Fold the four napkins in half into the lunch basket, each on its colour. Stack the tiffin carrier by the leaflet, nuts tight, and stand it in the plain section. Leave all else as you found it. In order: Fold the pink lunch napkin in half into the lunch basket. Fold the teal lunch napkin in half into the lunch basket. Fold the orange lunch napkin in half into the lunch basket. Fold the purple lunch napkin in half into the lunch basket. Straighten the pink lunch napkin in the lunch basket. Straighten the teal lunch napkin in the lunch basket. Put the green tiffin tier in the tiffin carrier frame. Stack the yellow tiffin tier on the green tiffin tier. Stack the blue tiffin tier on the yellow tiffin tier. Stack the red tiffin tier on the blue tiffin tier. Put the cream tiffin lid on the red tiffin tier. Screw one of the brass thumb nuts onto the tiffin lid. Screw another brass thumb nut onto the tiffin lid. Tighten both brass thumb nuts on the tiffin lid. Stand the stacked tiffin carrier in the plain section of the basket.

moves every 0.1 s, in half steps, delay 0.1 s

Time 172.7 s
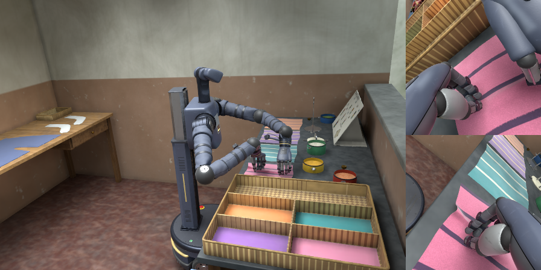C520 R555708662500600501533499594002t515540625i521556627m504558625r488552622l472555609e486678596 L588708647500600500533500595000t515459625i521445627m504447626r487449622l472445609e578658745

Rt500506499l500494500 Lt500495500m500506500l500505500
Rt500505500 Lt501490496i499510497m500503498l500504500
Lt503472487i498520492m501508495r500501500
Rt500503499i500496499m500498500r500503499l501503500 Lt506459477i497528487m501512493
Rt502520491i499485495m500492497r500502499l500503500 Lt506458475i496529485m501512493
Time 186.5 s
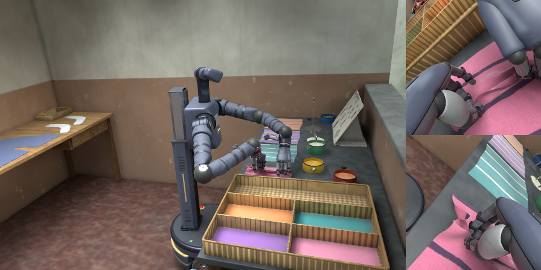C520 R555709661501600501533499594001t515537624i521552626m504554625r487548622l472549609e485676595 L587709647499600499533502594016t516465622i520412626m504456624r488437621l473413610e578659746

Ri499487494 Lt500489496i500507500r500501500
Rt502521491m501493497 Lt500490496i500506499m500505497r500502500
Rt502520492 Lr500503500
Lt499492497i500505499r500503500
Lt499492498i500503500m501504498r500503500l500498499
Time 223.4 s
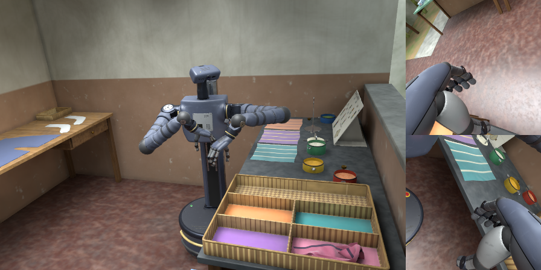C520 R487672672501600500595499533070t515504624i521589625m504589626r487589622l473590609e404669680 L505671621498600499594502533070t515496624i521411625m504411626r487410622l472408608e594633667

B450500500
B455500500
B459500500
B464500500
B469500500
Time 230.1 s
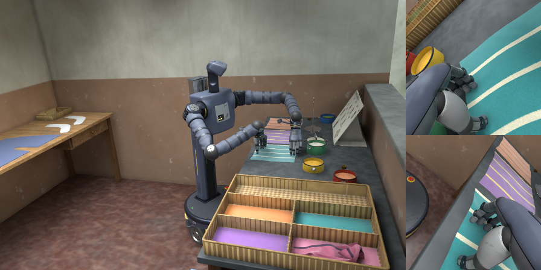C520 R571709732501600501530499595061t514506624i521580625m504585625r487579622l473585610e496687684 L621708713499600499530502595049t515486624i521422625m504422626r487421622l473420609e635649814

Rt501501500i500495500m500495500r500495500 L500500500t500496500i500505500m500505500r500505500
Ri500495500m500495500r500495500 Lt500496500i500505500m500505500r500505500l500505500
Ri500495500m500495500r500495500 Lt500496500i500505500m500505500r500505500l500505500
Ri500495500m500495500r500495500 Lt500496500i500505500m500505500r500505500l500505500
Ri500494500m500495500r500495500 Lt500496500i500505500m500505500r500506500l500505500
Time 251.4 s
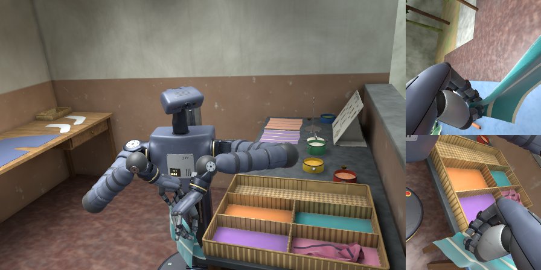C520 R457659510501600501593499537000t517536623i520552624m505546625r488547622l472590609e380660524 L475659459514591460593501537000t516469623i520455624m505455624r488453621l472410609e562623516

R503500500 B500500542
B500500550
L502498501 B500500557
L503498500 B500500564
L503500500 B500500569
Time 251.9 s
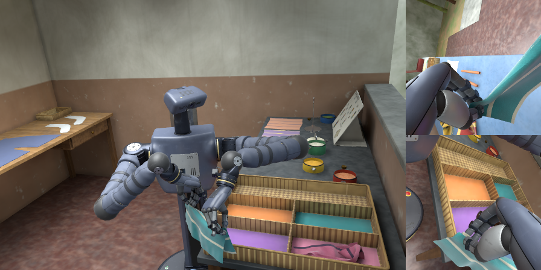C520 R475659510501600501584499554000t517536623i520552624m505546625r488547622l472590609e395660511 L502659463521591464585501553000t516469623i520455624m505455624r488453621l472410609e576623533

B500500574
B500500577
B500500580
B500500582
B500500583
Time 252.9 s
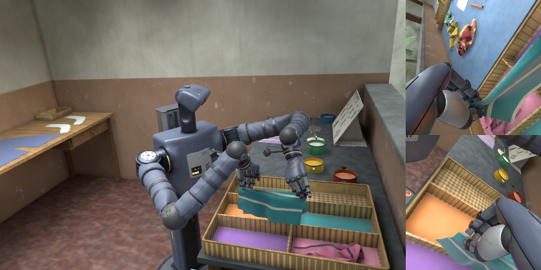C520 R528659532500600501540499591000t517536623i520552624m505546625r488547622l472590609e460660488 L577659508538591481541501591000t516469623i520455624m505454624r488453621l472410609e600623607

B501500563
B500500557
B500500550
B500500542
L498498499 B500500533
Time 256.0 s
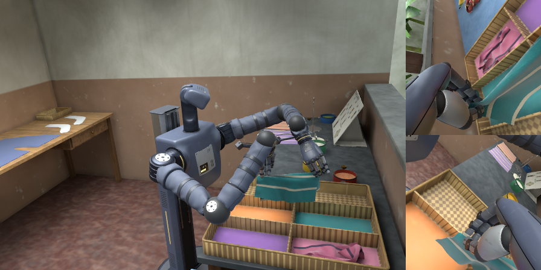C520 R548659552500600501514499599000t517536623i520552624m505546625r488547622l472590609e497659492 L601659541542591492515501599000t516469623i520455624m505454624r488453621l472410609e594624647

R556512479500508500500e509478502 L548510466500508500500
R553510483500508500500e509472502 L547506468498508499500
R550508483500508500500e511476506 L546506469498508499500
R550508480500506497500 L547510468500508500500
R552510477500506497500 L550510467500508500500
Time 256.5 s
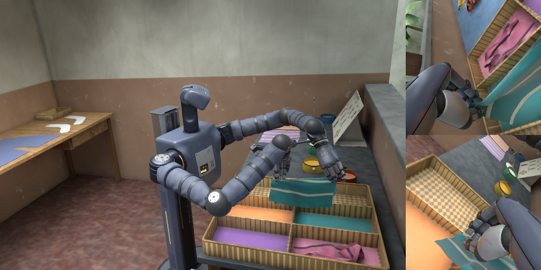C520 R562662547499600501521499598000t517536623i520552624m505546625r488547622l472590609e499652493 L614661532541591489522501597000t516469623i520455624m505454624r488453621l472410609e595627638

R552510477500508500500 L550512467500506500500
R552508477500508500500 L550508467498506499500e498510453
R553506480498508499500 L551510469498508499500e495510451
R553506480498508499500 L551510469498508499500
R553508483500508500500 L550512467501506498500
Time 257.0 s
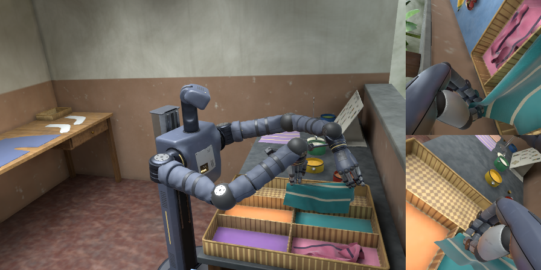C520 R577664541500600501528499596000t517536623i520552624m505546625r488547622l472590609e505649498 L628664523539591487529502596000t516469623i520455624m505454624r488453621l472410609e594631626

R550508483501506498500 L547508468500506497500
R528504489500504497500 L530506480498504499500
R508500496498502499500
hold
hold
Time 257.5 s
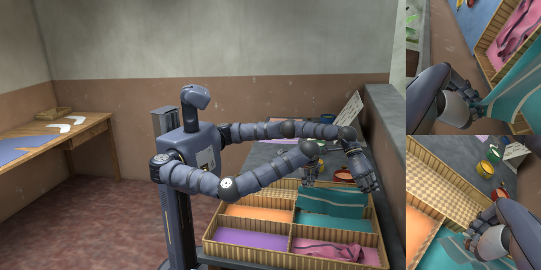C520 R587666537500600501532499595000t517536623i520552624m505546625r488547622l472590609e510647504 L637666517539591485533502594000t516469623i520455624m505454624r488453621l472410609e591634614

hold
hold
hold
hold
hold
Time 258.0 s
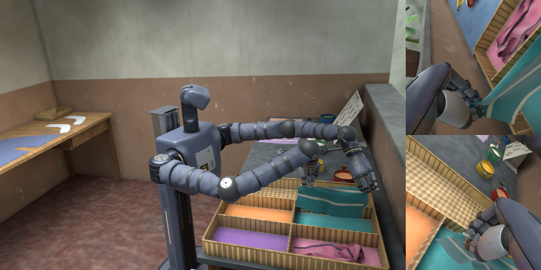C520 R587666537500600501532499595000t517536623i520552624m505546625r488547622l472590609e510646504 L637666517539591485533502594000t516469623i520455624m505454624r488453621l472410609e591634614

hold
hold
hold
hold
hold
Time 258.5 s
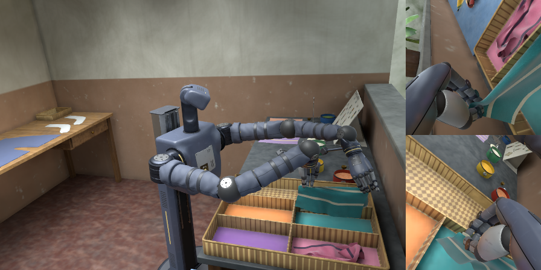C520 R587666537500600501532499595000t517536623i520552624m505546625r488547622l472590609e510647504 L637666517539591485533502594000t516469623i520455624m505454624r488453621l472410609e591634614

hold
hold
hold
hold
hold
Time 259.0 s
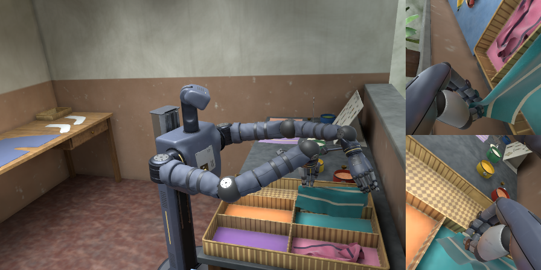C520 R587666537500600501532499595000t517536623i520552624m505546625r488547622l472590609e510647504 L637666517539591485533502594000t516469623i520455624m505454624r488453621l472410609e591634614

R504510511 L503510510499500494500
R510520520 L506520519497500490500
R511524526 L510524527497500490500
R511524526 L511524526497500490500
R509524524 L509524522496500489500
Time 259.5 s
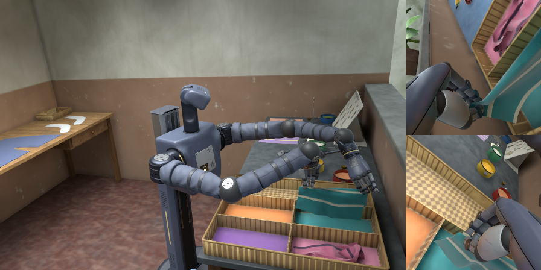C520 R589670542500600501532499595000t517536623i520552624m505546625r488547622l472590609e511648506 L639670521545588483533501594000t516469623i520455624m505454624r488453621l472410609e593636620

R508522523 L507522520496500489500
R506520522e502502504 L507520520
R504520521 L506520519
R502518517e500500500 L505520516
R504520515e502502501 L504520515
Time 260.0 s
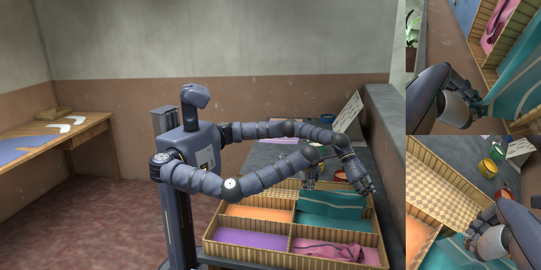C520 R590676547500600501532499595000t517536623i520552624m505546625r488547622l472590609e512650508 L641676526550585481533501594000t516469623i520455624m505454624r488453621l472410609e595639629

R506518515e502498501 L505518516e504506515
R505518516e502500504 L506518515
R501514506e498500499 L502512504
R498514493e494498491 L498512493
R496510485 L495510486
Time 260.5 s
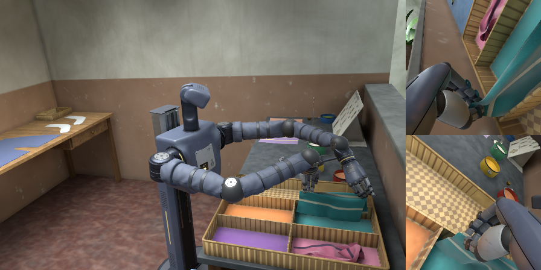C520 R591681550500600501532499595000t517536623i520552624m505546625r488547622l472590609e513650509 L642680529550585481533502594000t516469623i520455624m505454624r488453621l472410609e596640632

R495508484 L495508486
R495506486 L497506488
R492510487 L494510488
R492510484 L494510485
R491510478 L492512481
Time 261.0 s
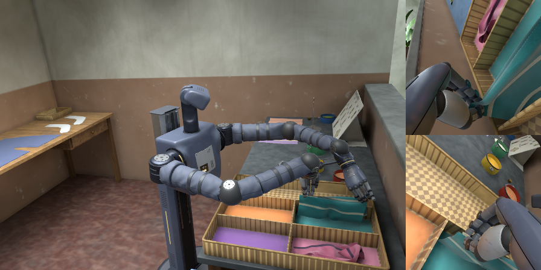C520 R590683546500600501532499595000t517536623i520552624m505546625r488547622l472590609e511651506 L640683526550585481533502594000t516469623i520455624m505454624r488453621l472410609e596643629

R492512477 L493512480
R491512478 L492512477
R490512480 L492512477
R491512478 L491512478
R493512480 L492512481
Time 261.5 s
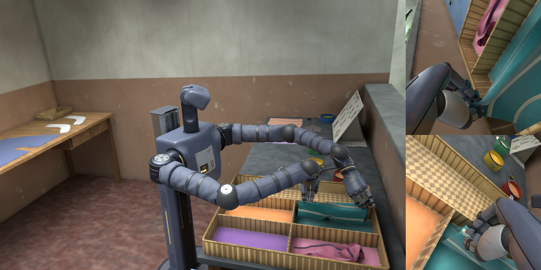C520 R588687540500600501532499595000t517536623i520552624m505546625r488547622l472590609e508653502 L638686520550585481533501594000t516469623i520455624m505454624r488453621l472410609e595644624

R493512482 L493514482
R494514485 L495516484
R495514484 L495516484
R495514484 L494514481
R494514485 L495514484e496500482
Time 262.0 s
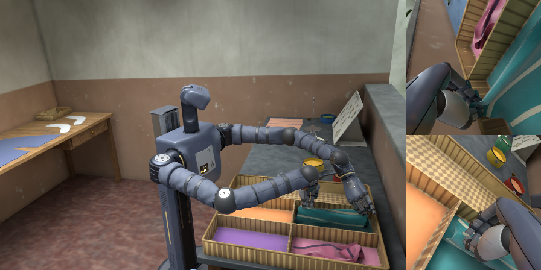C520 R587690536500600501532499595000t517536623i520552624m505546625r488547622l472590609e506656500 L637690515550585481533501594000t516469623i520455624m505454624r488453621l472410609e594646620

R494514485 L495514484
R494514485 L494514485
R494516485 L494518485
R495518486 L496520485
R495518486 L495520484
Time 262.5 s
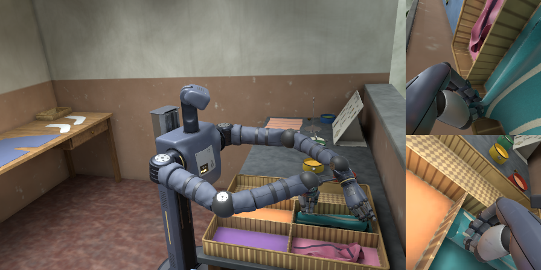C520 R585694532500600501532499595000t517536623i520552624m505546625r488547622l472590609e504658498 L635694511550585481533501594000t516469623i520455624m505454624r488453621l472410609e592647615

R495518484 L495518484
R493520482 L496518485
R494520485 L495518486
R496518489 L497516490
R498514493 L499512492
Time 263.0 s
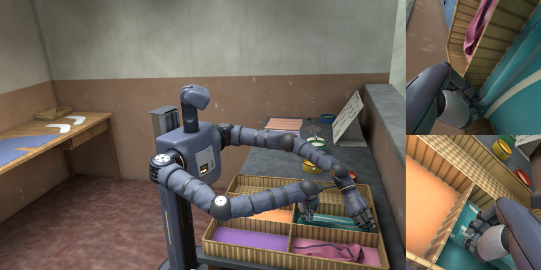C520 R584700528500600501532499595000t517536623i520552624m505546625r488547622l472590609e502661497 L634700507550585481533501594000t516469623i520455624m505454624r488453621l472410609e590650611

R496512495 L499510494
R496512495 L499510494
R496512495 L499510494
R496510495e495498496 L498510496
R497506498 L497506498
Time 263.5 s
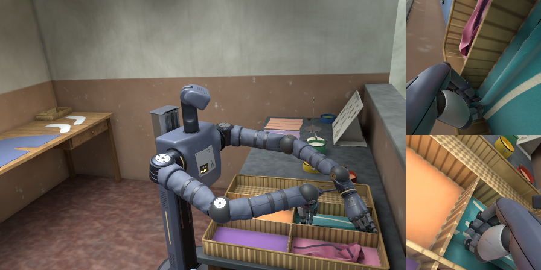C520 R583703526500600501532499595000t517536623i520552624m505546625r488547622l472590609e501663497 L634703505550585481533501594000t516469623i520455624m505454624r488453621l472410609e589652608

R498502499 L498502499
Lt500495499i500504499
Lt500493498
Rr500501500l500499500
Rt499504499i500500499m500502499r499505500l500494502 Lt500495499i500498500m499496500r499495501l500505501
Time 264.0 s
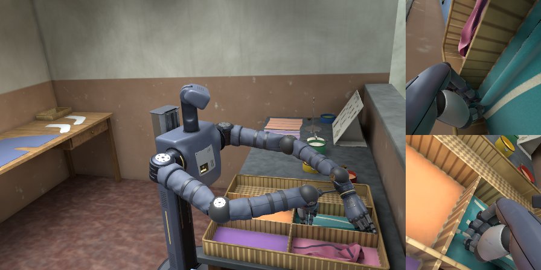C520 R583704526500600501532499595000t517536623i520552624m505546625r488547622l472590609e501662496 L633703505550585481533502594000t516469623i521456624m505454624r488453621l472410609e589652608

Rt498497501i501508501m499513501r499510500l500486502 Lt499500500i501487503m499487501r498485502l501513502
Rt498492501i501514501m500517500r499521502l500481500 Lt499503501i500484502m500485501r500484501l501518501
Rt499490502i501513501r500512500 Lt499504501i500479502m500481502r500489500l501517499
Rm500510500 Li500485500m500484501r501492499
Rm500505500r501503499l500498499 L496502495502502501500i500492499m500487500
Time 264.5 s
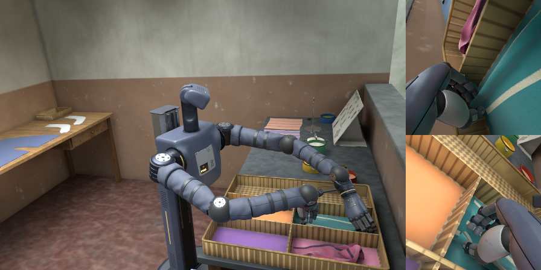C520 R583704526500600501532499595020t515529624i521565625m504563625r487564622l472570610e501662496 L634703506550585481533502594018t515472624i521439626m504439625r487437622l472430610e589652608

Rt500499500 Lm500491500
Lm500493500
Lm500494501
Lm500496501
R501498498 L494502495
R501496498 L494498495m500498501
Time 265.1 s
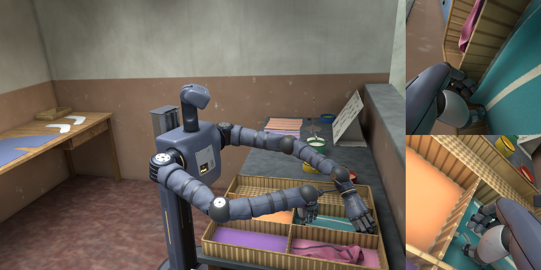C520 R583704526500600501532499595025t515527624i521567625m504567625r488567622l472569609e501662496 L634703505549585481533502594025t515473624i521434625m504431625r488433622l472432609e589653608

R500490497 L495492494
R498484499 L495486494m501499501
R498480499 L495480494
R498480499 L497480498m500500501
R500480500 L502480501m500501500
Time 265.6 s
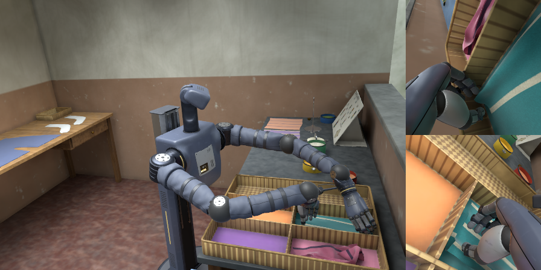C520 R583700525500600501532499595025t515527624i521567625m504567625r488567622l472569609e501661496 L633700504549585481534502594026t515473624i521434625m505430626r488433622l472432609e589651608

R502478501 L502478504m500503499
R504466505 L501464506m500503499
R502452507 L502450507
R501444508 L502444507
R502446511 L502446507
